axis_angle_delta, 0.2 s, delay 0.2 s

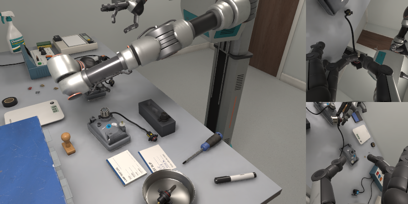R 496 -9 321, 71 35 -61, 70 -31 64, 48, tips 0 -34 144, 23 101 130, 0 31 147, -23 101 131. L 617 175 197, -60 -67 -44, -18 -42 89, 0, tips 0 11 143, 23 -78 145, 0 -5 143, -23 -78 145. Camera 708 1092 630, -26 -80 -55, -95 32 0

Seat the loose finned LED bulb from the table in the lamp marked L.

right position: -2.0 3.4 2.2; rotation: -0.33 -0.51 0.79 17.6; gripper: 4.8; thumb: 0.0 -0.1 0.0; index: 0.0 0.2 -0.2; middle: 0.0 0.0 0.0; ring: 0.0 0.3 -0.2
left position: -1.6 -0.9 2.4; rotation: -0.25 0.83 0.49 17.8; thumb: 0.0 -2.4 -1.4; index: 0.0 0.0 -0.1; middle: 0.0 3.3 -2.4; ring: 0.0 0.0 0.0
